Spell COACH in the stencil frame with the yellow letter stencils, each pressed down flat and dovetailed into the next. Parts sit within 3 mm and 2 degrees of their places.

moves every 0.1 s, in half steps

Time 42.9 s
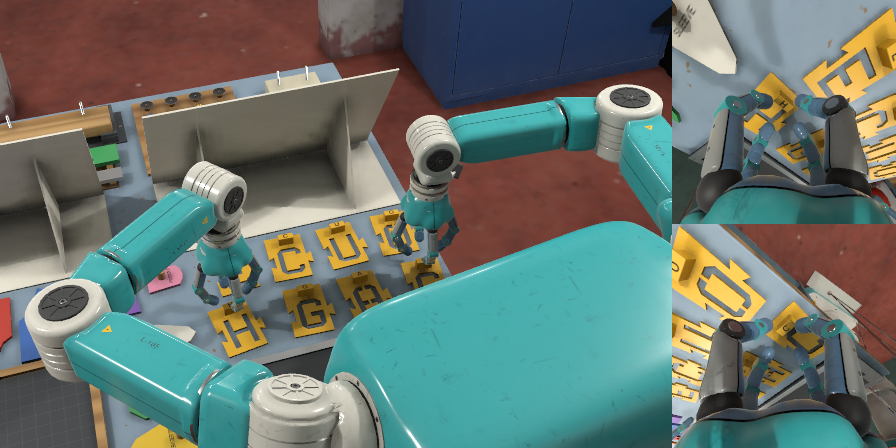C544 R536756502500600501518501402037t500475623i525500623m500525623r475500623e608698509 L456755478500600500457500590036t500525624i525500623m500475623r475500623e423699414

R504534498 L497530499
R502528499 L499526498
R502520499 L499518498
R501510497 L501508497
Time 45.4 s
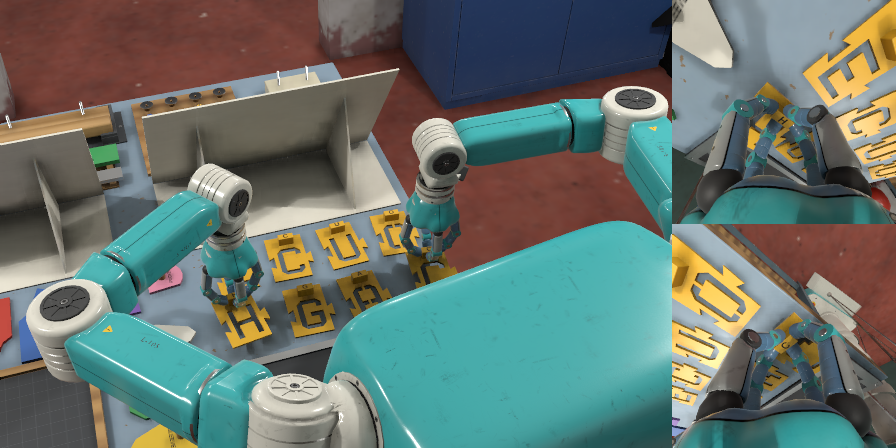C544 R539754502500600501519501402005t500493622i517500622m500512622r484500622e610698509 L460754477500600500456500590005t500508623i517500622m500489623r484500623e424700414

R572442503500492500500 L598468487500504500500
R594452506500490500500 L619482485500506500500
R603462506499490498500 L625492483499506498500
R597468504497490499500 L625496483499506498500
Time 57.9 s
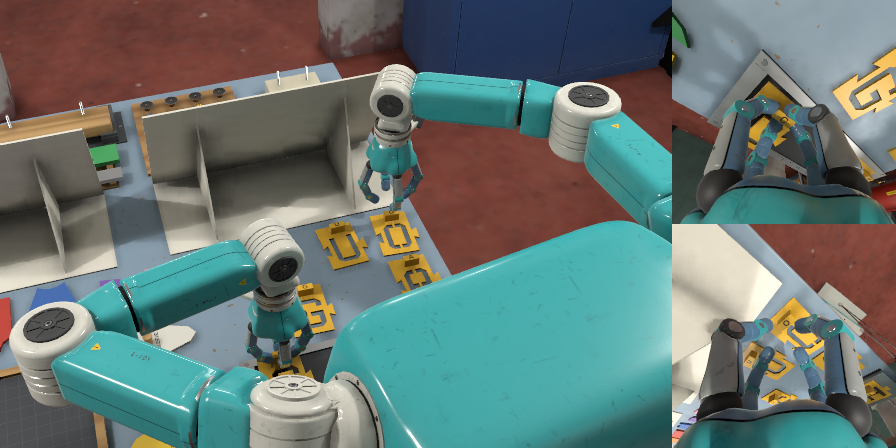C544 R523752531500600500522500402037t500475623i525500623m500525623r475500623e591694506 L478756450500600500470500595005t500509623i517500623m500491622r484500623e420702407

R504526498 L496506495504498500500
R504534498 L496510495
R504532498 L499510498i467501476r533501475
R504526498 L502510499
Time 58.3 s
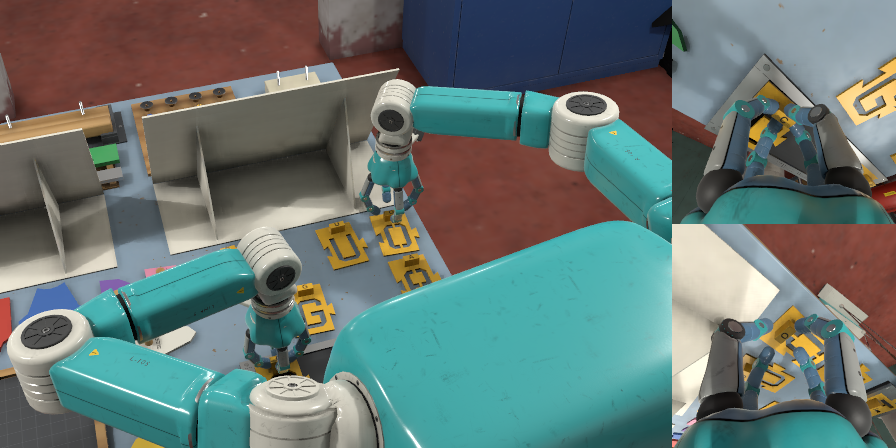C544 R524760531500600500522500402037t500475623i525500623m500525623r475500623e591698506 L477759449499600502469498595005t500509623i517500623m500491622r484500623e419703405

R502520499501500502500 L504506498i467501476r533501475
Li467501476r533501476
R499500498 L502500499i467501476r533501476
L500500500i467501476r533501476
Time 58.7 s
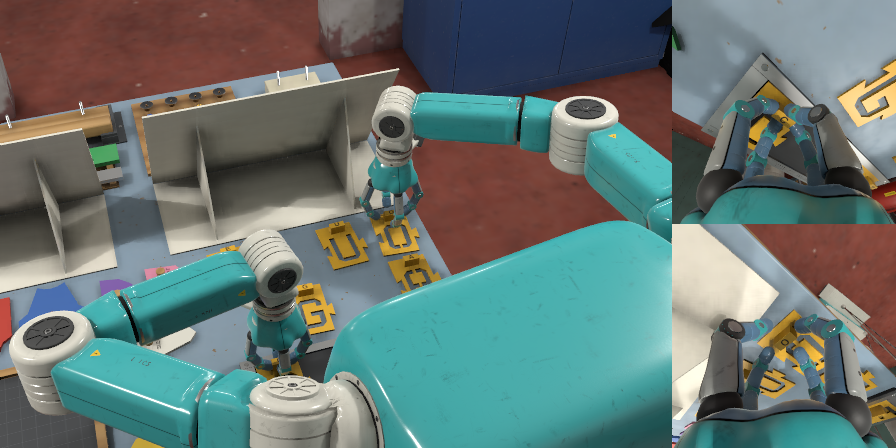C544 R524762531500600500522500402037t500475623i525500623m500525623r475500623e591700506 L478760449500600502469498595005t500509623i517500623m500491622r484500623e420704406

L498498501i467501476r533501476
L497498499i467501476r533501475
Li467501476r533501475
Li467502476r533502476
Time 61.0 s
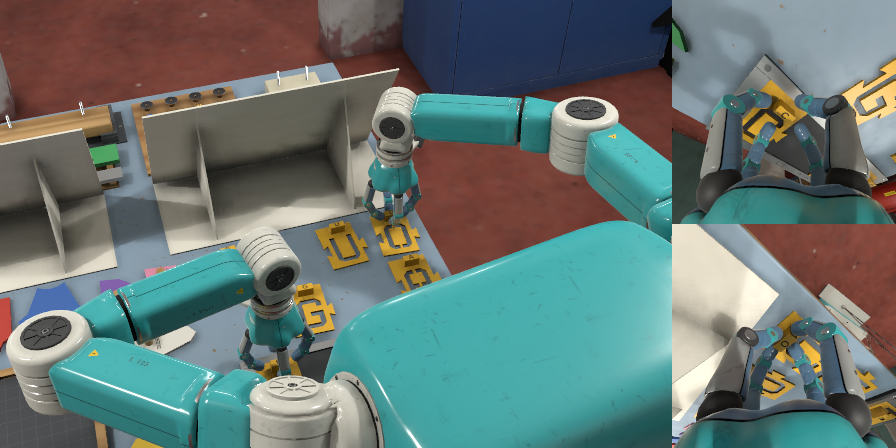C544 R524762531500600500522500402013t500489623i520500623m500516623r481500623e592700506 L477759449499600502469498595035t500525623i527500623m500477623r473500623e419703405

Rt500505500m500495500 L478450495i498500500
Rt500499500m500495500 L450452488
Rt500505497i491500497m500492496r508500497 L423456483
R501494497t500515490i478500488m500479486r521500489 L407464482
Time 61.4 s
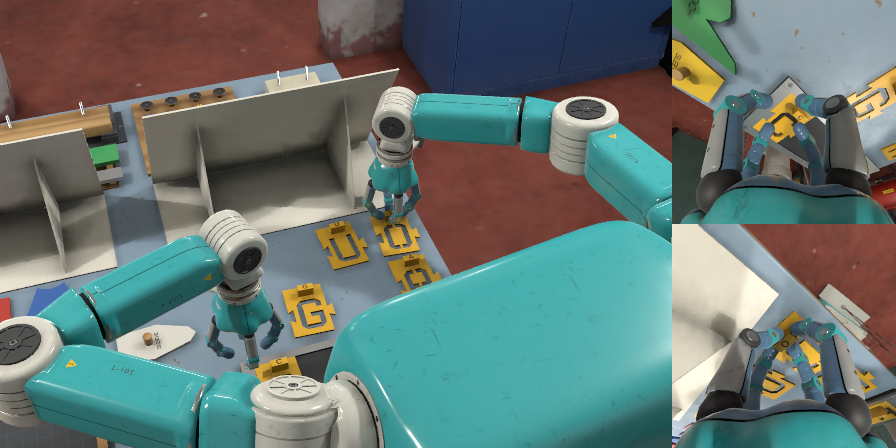C544 R524762531500600500522500402008t500491623i518500623m500512623r483500623e592700506 L464748447500600502469498595037t500525623i525500623m500475623r475500623e415695396

R500488496t500524483i468500478m500470476r531500479 L402470480
R497464490t500524482i467500477m500469474r532500477 L408474480e485456423
R492442479 L419474483
R479446446i468500478 L436478486
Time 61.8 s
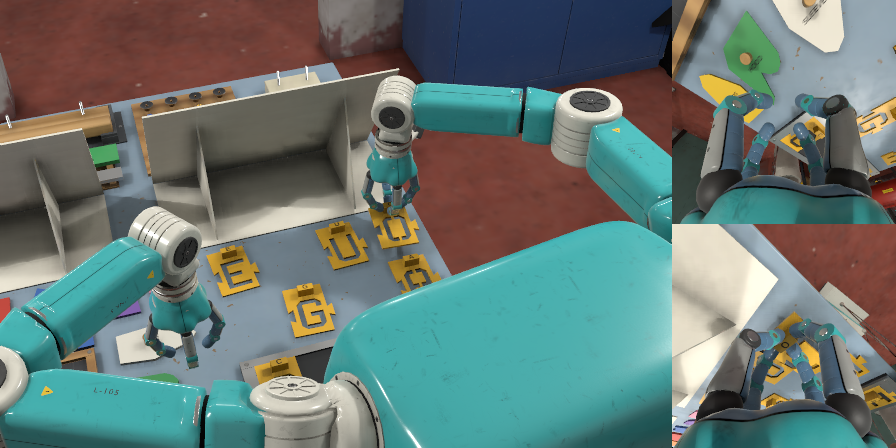C544 R523754528499600500521501402005t500492622i517500622m500511622r484500622e592697506 L445742443500600502469498595037t500525623i525500623m500475623r475500623e411686379

R466466410500498500500e481478498 L453486489
R456480390500496500500e470486492 L475490494
R456492384499496498500 L492494497501500502500
R455496382499496498500
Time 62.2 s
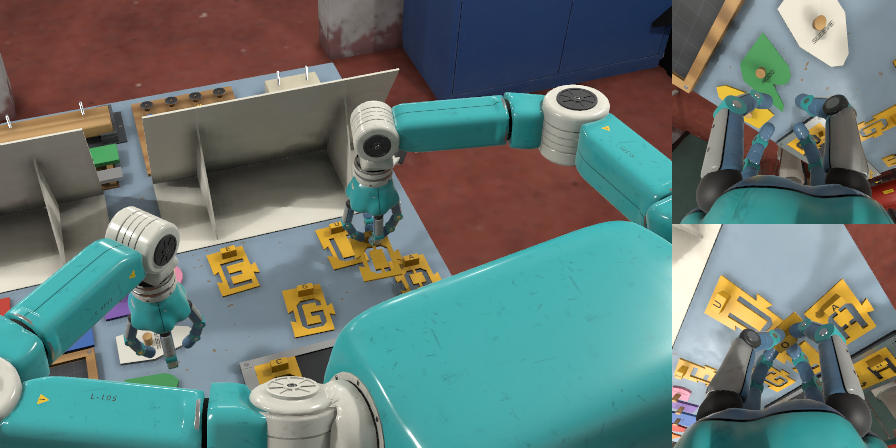C544 R513751504500600500524500403005t500492622i517500622m500511622r484500622e587694505 L440741442499600502469498595037t500525623i525500623m500475623r475500623e411684374

R455496382500496500500
R452496381500496500500
R452496381498496501500
R455496382498496501500
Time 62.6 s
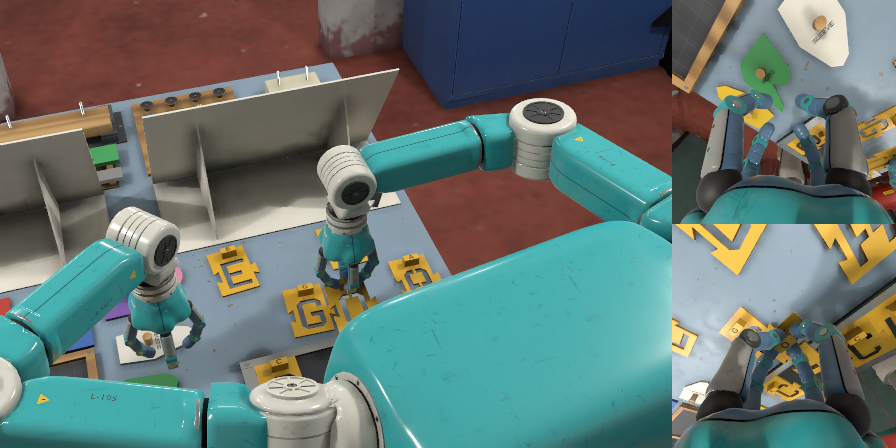C544 R503751478500600500527500404005t500492622i517500622m500511622r484500622e574696498 L440741442499600502469498595037t500525623i525500623m500475623r475500623e411684374

R456498384500496500500
R460502393500496500500
R465506408
R477518438
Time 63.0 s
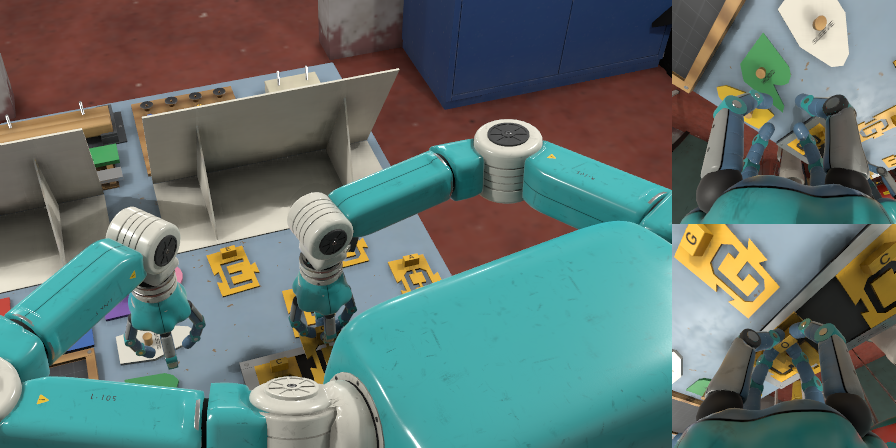C544 R494753456500600500529500404005t500492622i517500622m500511622r484500622e561697488 L440741442499600502469498595037t500525623i525500623m500475623r475500623e411684374

R488526466
R496518487
R498504496
hold
hold
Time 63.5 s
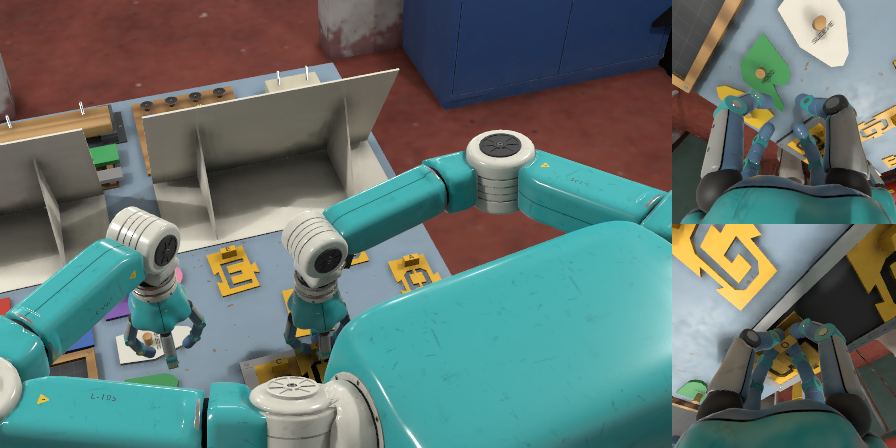C544 R493757454500600500529500404005t500492622i517500622m500511622r484500622e558699485 L440741442499600502469498595037t500525623i525500623m500475623r475500623e411684374

R504506498499498503500i469499478r531499477e502498504
R504514500
R503514501499498503500
R502508499
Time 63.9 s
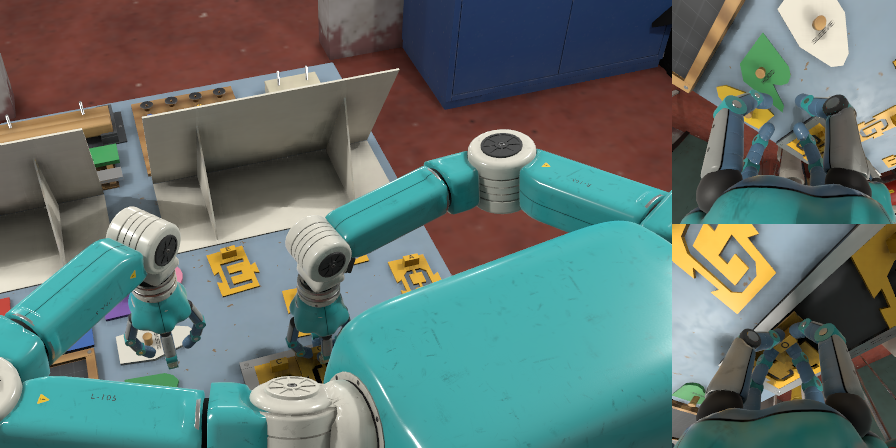C544 R494760454499600499530500405005t500492622i517500622m500511622r484500622e559700485 L440741442499600502469498595037t500525623i525500623m500475623r475500623e411684374

R502502499i469499478r531499477
Ri469499478r531499477
R500498500i469499478r531499477
Ri469499478r531499477
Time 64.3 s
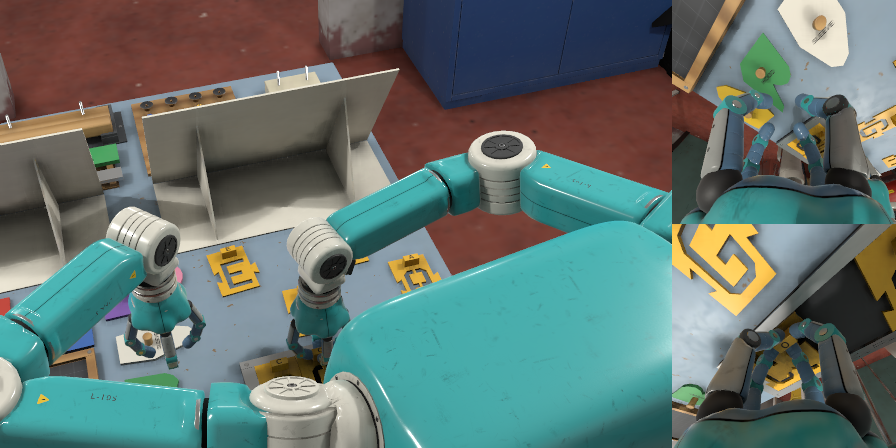C544 R494760454498600499531500405005t500492622i517500622m500511622r484500622e559701486 L440741442499600502469498595037t500525623i525500623m500475623r475500623e411684374

Ri469499478r531499477
R499498498i469499478r531499477
R501498497i469498478r531498477
Ri469498479r531498478
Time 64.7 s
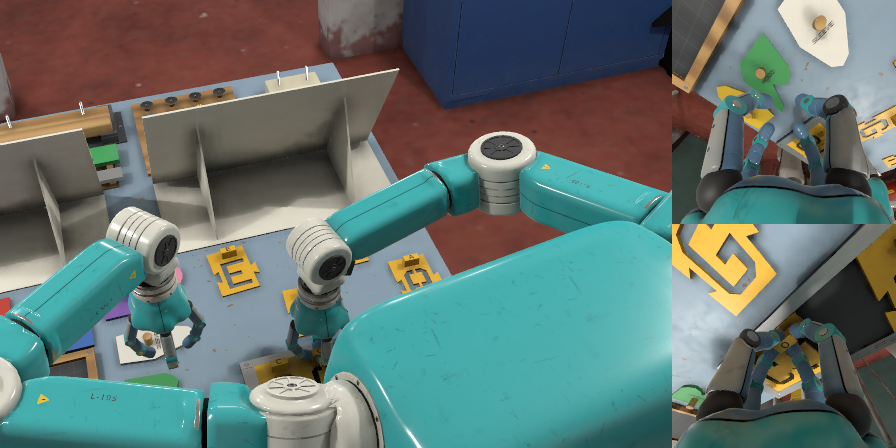C544 R494761454498600499531500405005t500492622i517500622m500511622r484500622e559701485 L440741442499600502469498595037t500525623i525500623m500475623r475500623e411684374

R502502499i469498479r531498477
R502506499i469498479r531498477
R501500497i469498479r531498477
Ri469498478r531498477
Ri469498479r531498477
R502498499i469498479r531498477
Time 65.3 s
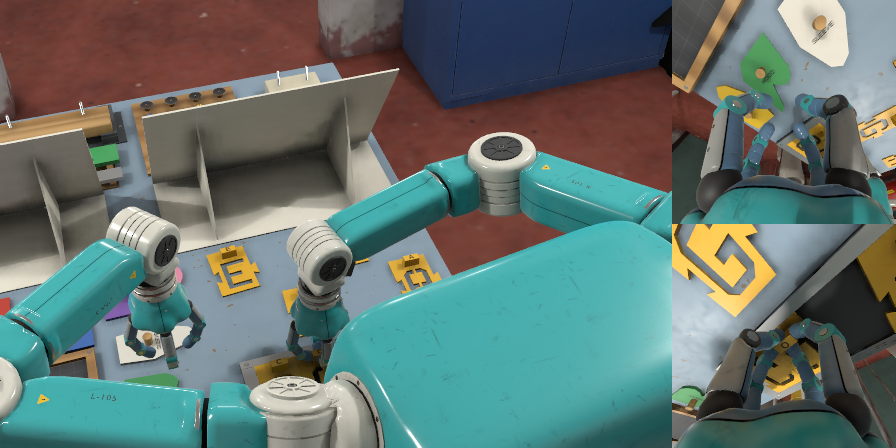C544 R494761454498600499531500405005t500492622i517500622m500511622r484500622e559701485 L440741442499600502469498595037t500525623i525500623m500475623r475500623e411684374

Ri469498479r531498477
Ri469498479r531498477
Rt500518488i475498485m500476483r525498484
Rt500506496i491499496m500491495r509499496
R501496497t500499500i501500500m500501500r499500500
Rt500498500i502500500m500502500r498500500
Rt500497500i503500500m500503500r498500500
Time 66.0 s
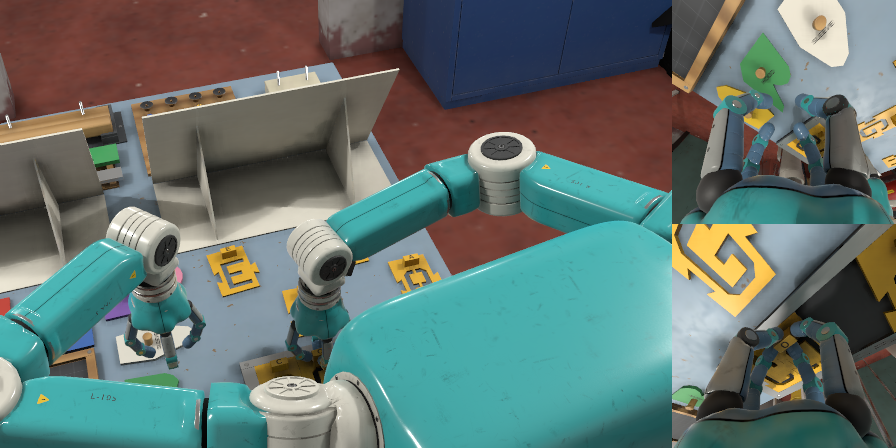C544 R494761454498600499530500405011t500489623i519500622m500513623r481500622e559701485 L440741442499600502469498595037t500525623i525500623m500475623r475500623e411684374

Rt500497500i503500500m500503500r497500500
Rt500485500i511500500m500511500r489500500
R500486500t500487500i508500500r491500500
R501472502i504500501r495500501
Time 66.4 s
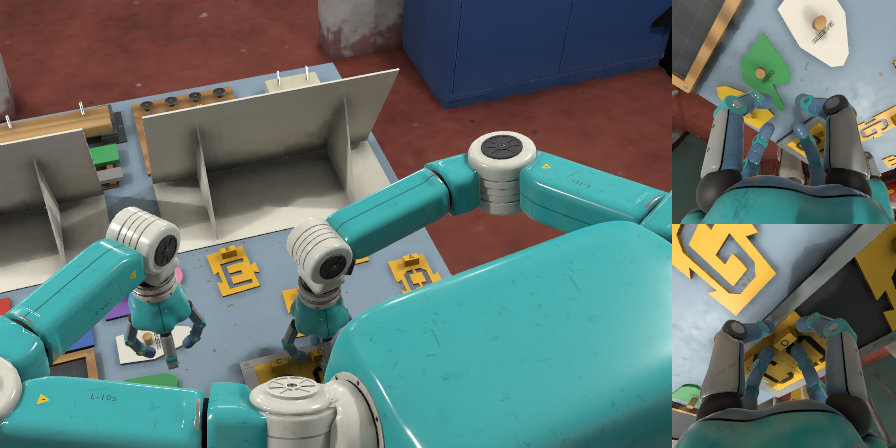C544 R494760454498600499531500405032t500476623i527500623m500522622r473500622e559701486 L440741442499600502469498595037t500525623i525500623m500475623r475500623e411684374

R506458513t500497500i498500501m500504501r501500501
R512454530
R521466559500498500500i498500500
R531480583
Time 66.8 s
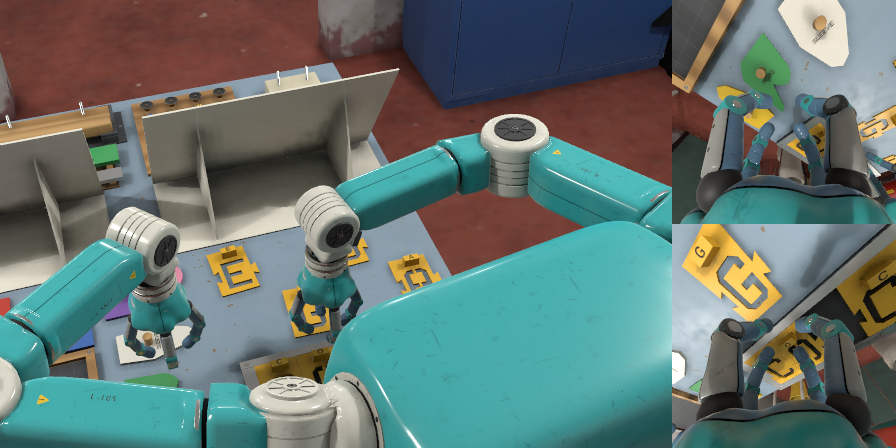C544 R497752463498600499531500405037t500475623i525500623m500525623r475500623e563697490 L440741442499600502469498595037t500525623i525500623m500475623r475500623e411684374

R538490599501498497500
R538496604501496497500
R535496596
R532496586502498499500
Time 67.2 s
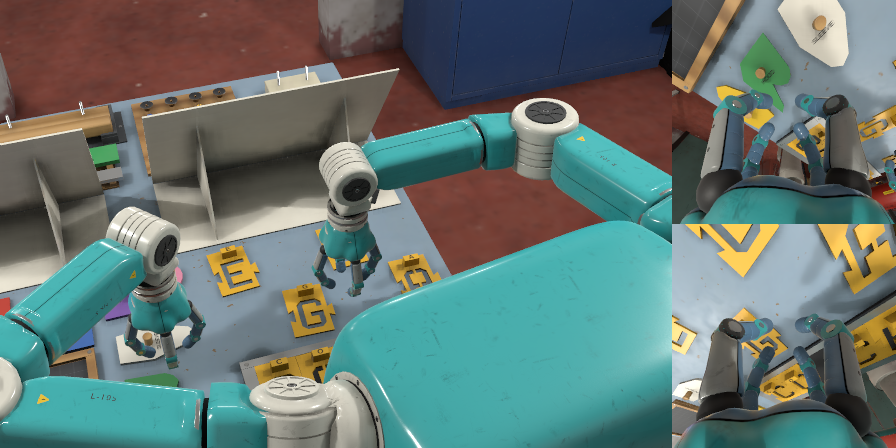C544 R505752485499600499533500406037t500475623i525500623m500525623r475500623e575696499 L440741442499600502469498595037t500525623i525500623m500475623r475500623e411684374

R526496569
R519496549
R509496524
hold
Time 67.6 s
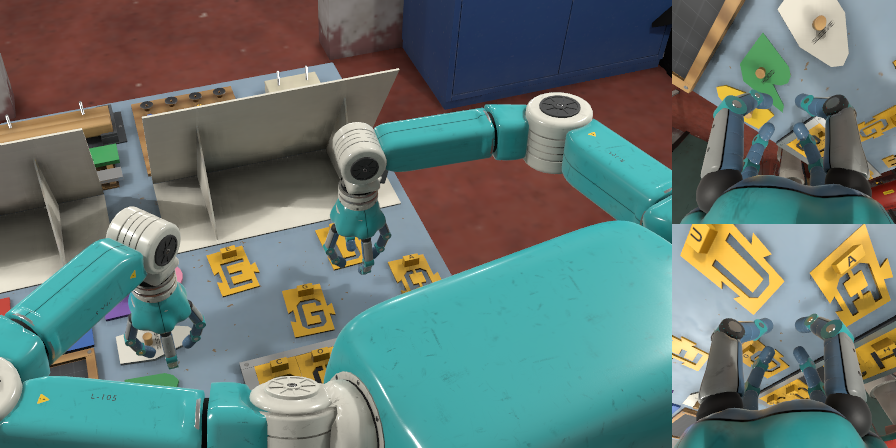C544 R509752494500600500534500406037t500475623i525500623m500525623r475500623e580696502 L440741442499600502469498595037t500525623i525500623m500475623r475500623e411684374

hold
hold
R528498509500502500500
R557498522500504500500
R580496533500506500500e574494529
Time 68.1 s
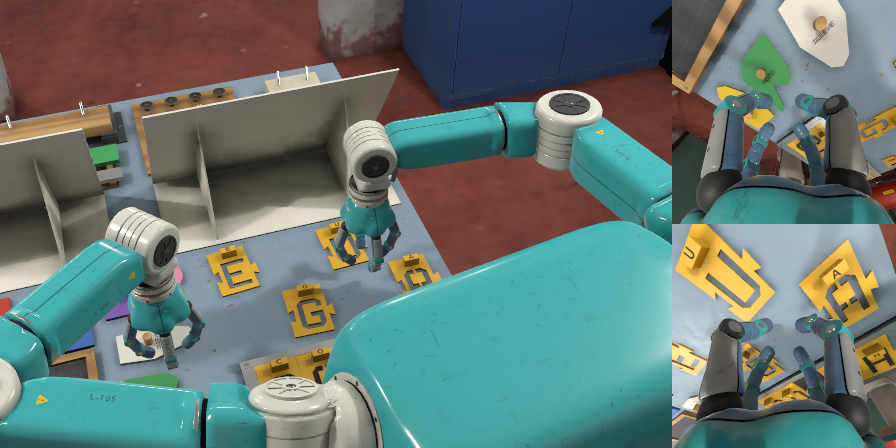C544 R514752497500600500532500405037t500475623i525500623m500525623r475500623e586696504 L440741442499600502469498595037t500525623i525500623m500475623r475500623e411684374

R585496535499508498500e584492527
R576496528499506498500e576496519
R556496520e554498512
R529496510
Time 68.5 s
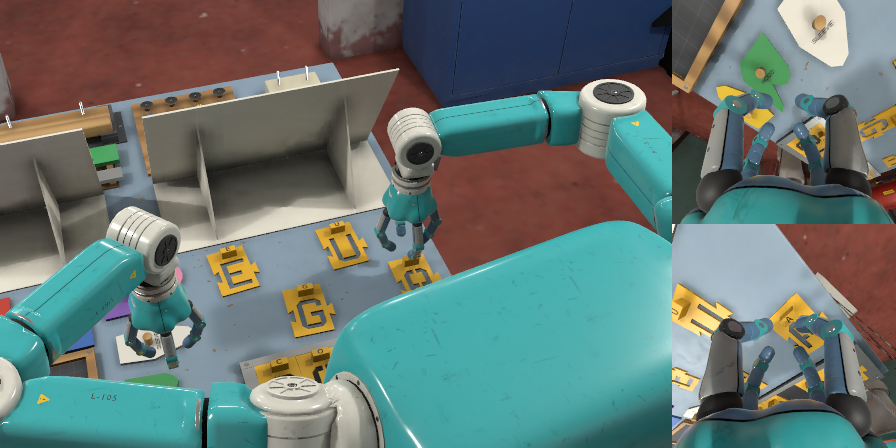C544 R530752503500600500529500404037t500475623i525500623m500525623r475500623e602695509 L440741442499600502469498595037t500525623i525500623m500475623r475500623e411684374

hold
hold
hold
R502512499
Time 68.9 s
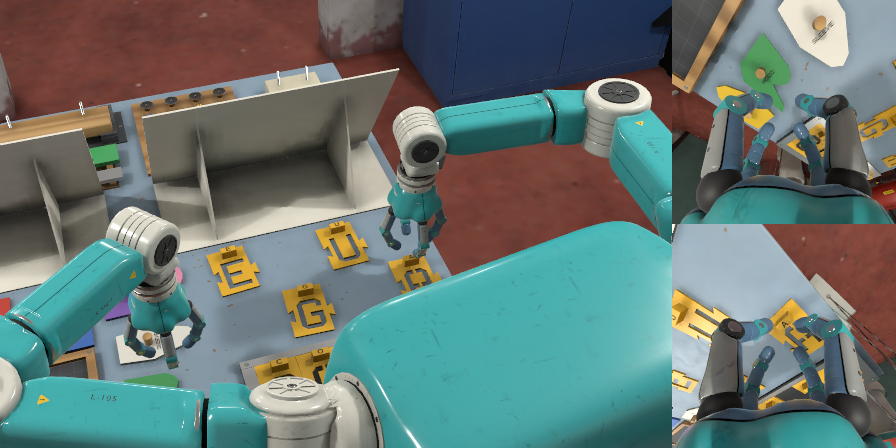C544 R531752503500600500529500404037t500475623i525500623m500525623r475500623e603695509 L440741442499600502469498595037t500525623i525500623m500475623r475500623e411684374

R502526499500502500500
R502532499
R500530500
R500526500
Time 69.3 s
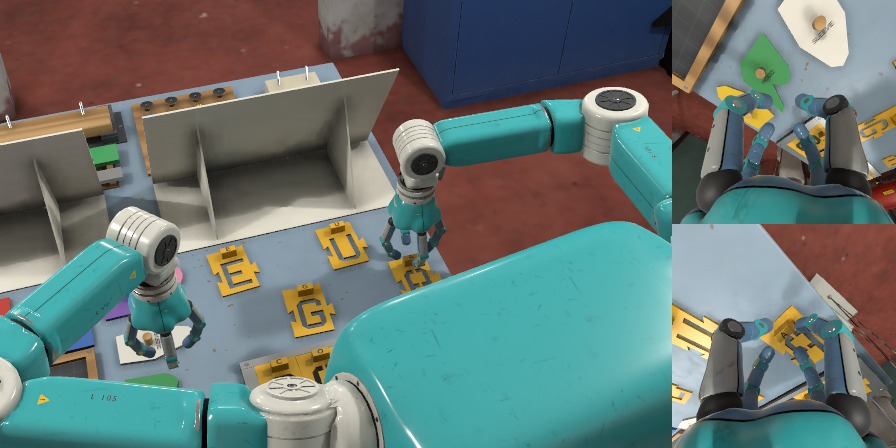C544 R531759504500600500528499404037t500475623i525500623m500525623r475500623e603699509 L440741442499600502469498595037t500525623i525500623m500475623r475500623e411684374

R501518497
R501508497501500502500
hold
hold
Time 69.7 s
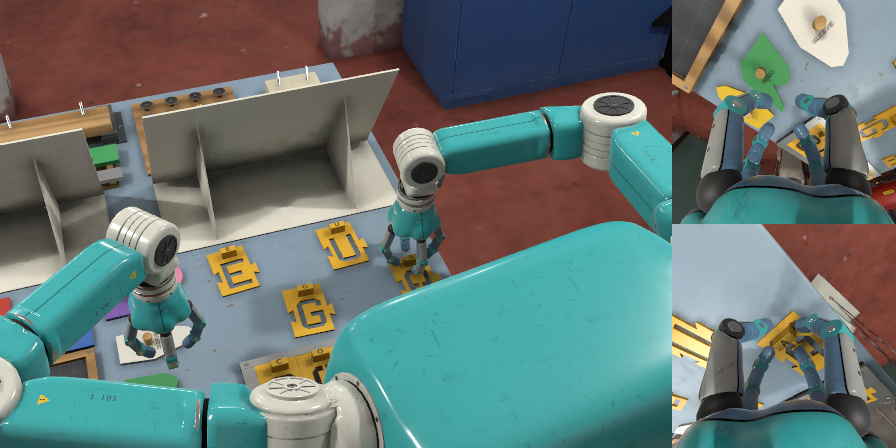C544 R531762504500600500528500404037t500475623i525500623m500525623r475500623e603700508 L440741442499600502469498595037t500525623i525500623m500475623r475500623e411684374

hold
R501498497t500505500i495500500m500494500r505500500
hold
Rt500505500i495500500m500494500r506500500
Rt500505500i494500500m500494500r506500500
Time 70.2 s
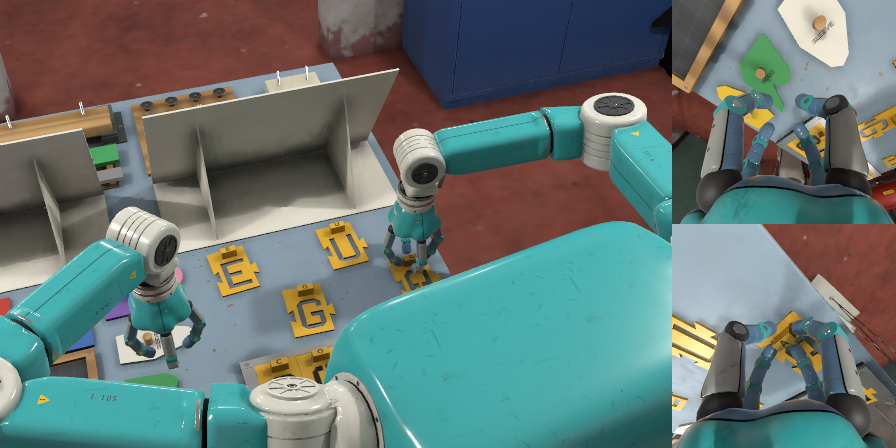C544 R531762504500600500528500404026t500480623i520500623m500519624r480500623e603701508 L440741442499600502469498595037t500525623i525500623m500475623r475500623e411684374

Rt500505500i494500500m500494500r506500500
Rt500505500i494500499m500494499r506500499
R500498500t500505500i499500499m500494499r501500499
Rt500505500m500494500
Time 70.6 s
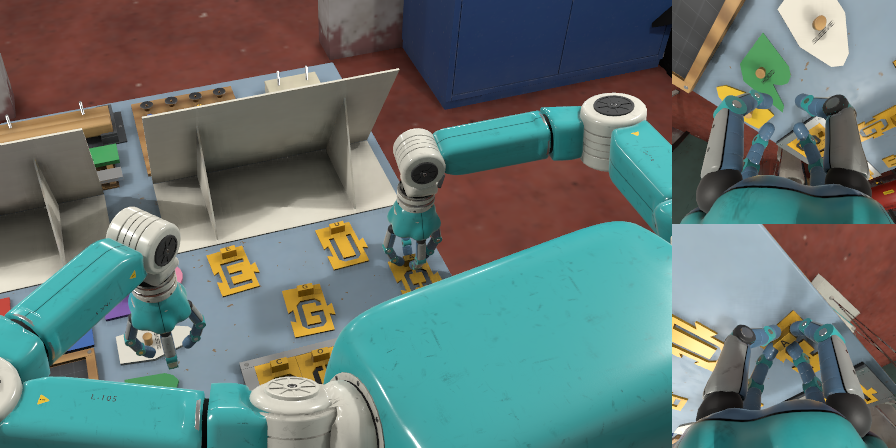C544 R531762504500600500528500404012t500487623i519500624m500513623r482500624e603701508 L440741442499600502469498595037t500525623i525500623m500475623r475500623e411684374

Rt500505500m500495500
Rt500505500m500499500
Rt500504498i492500497m500492496r508500497
Rt500513491i478500488m500479486r522500488
R501494497t500521484i468500478m500468475r532500478
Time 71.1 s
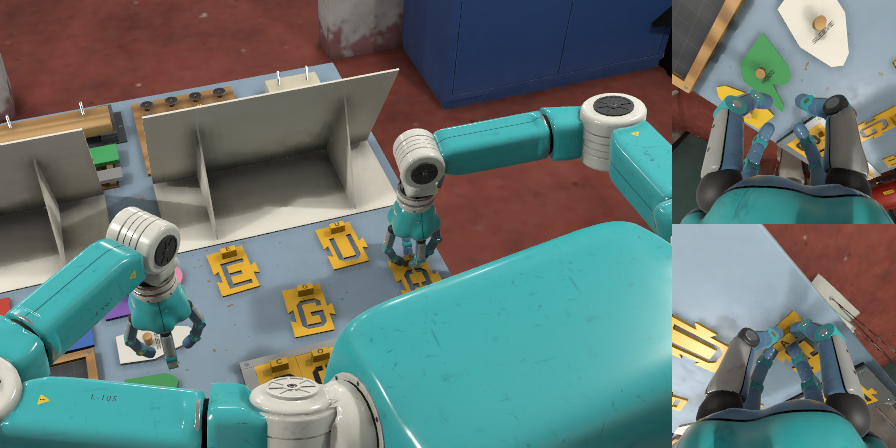C544 R531762504500600500528500404007t500490623i518500623m500510623r483500623e603701508 L440741442499600502469498595037t500525623i525500623m500475623r475500623e411684374

R501486497t500523483i466500475m500467472r534500475
R498464492t500522484
R491444482t500521484i467500476
R478448453
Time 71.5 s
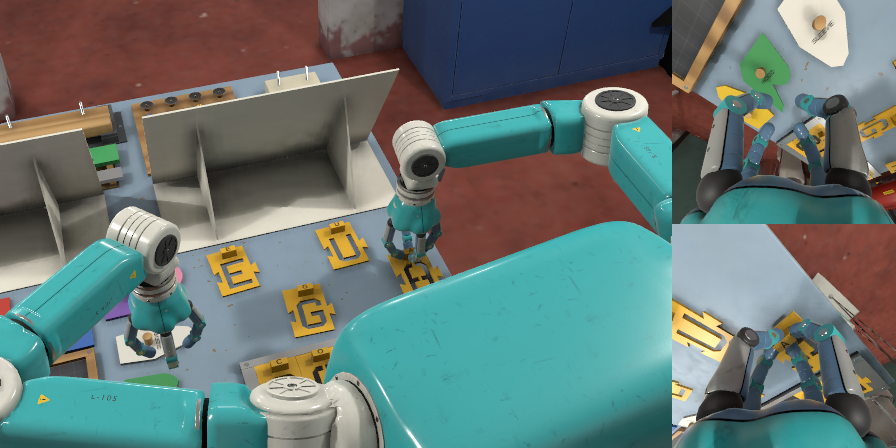C544 R531756502500600500528500404006t500491622i517500622m500510623r484500622e602697509 L440741442499600502469498595037t500525623i525500623m500475623r475500623e411684374

R462462421
R452480403
R447492394500498500500
R448496392e420496472
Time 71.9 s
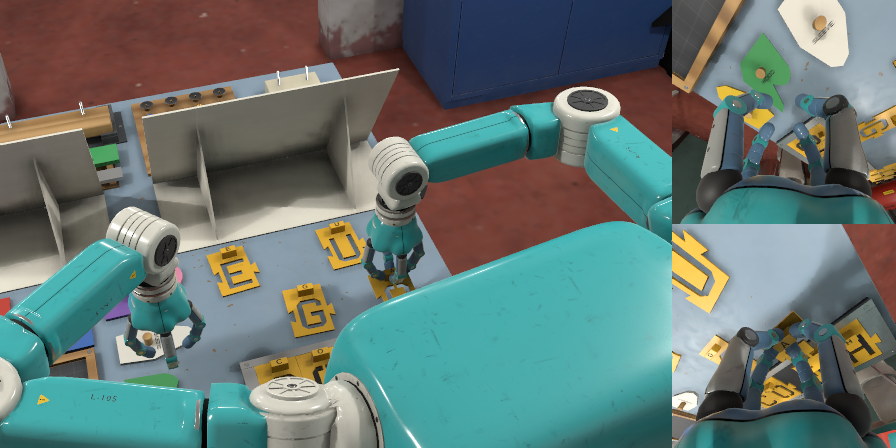C544 R521752482500600500528500404005t500491622i517500622m500510623r484500622e589697505 L440741442499600502469498595037t500525623i525500623m500475623r475500623e411684374

R450498395500498500500e419498465
R454502404
R461510419
R474518446
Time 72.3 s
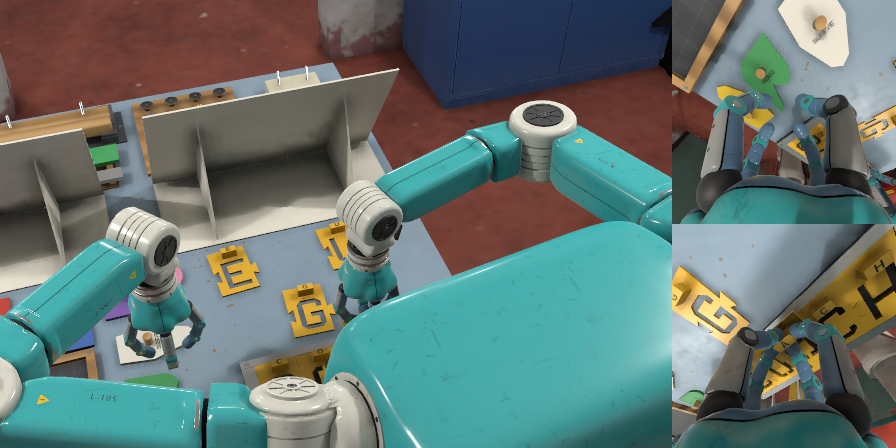C544 R511753462500600500529500404005t500491622i517500622m500510623r484500622e573697497 L440741442499600502469498595037t500525623i525500623m500475623r475500623e411684374

R488524470
R497518488
hold
hold
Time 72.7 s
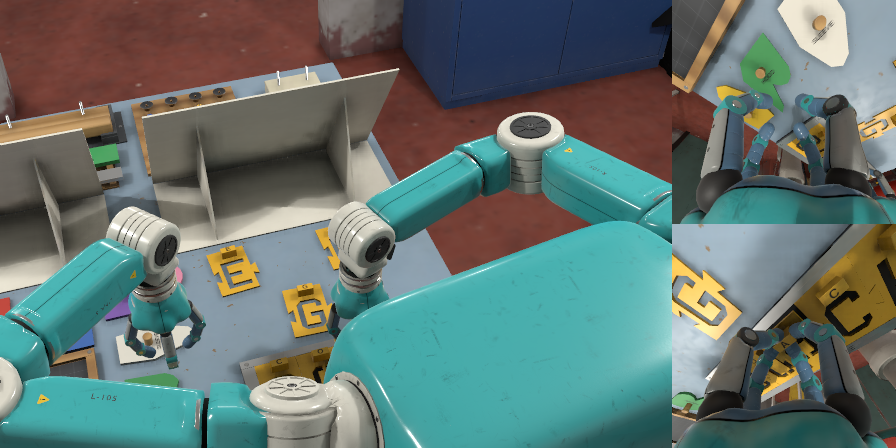C544 R509757458500600500529500404005t500491622i517500622m500510623r484500622e570700495 L440741442499600502469498595037t500525623i525500623m500475623r475500623e411684374

hold
R503504501496498500500
R504512500493496499500
R504512500495498498500
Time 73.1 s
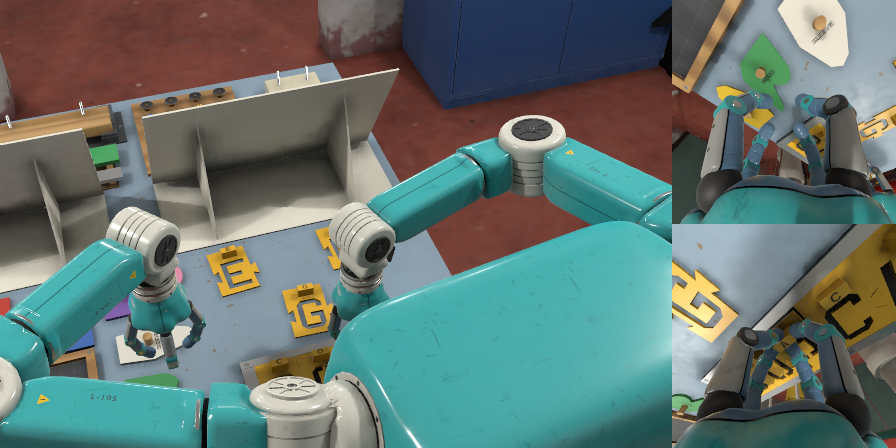C544 R509759458500600497531497405005t500491622i517500622m500510623r484500622e571701496 L440741442499600502469498595037t500525623i525500623m500475623r475500623e411684374

R502508499497500499500
R500502500
R500500500
hold
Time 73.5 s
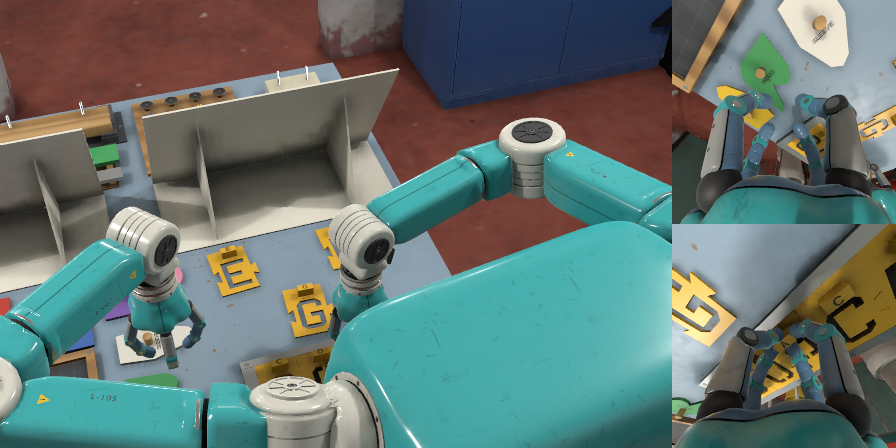C544 R509760459501600496530496405005t500491622i517500622m500510623r484500622e572702496 L440741442499600502469498595037t500525623i525500623m500475623r475500623e411684374

R500498500
hold
R499496498
hold
R501498497
R502502499
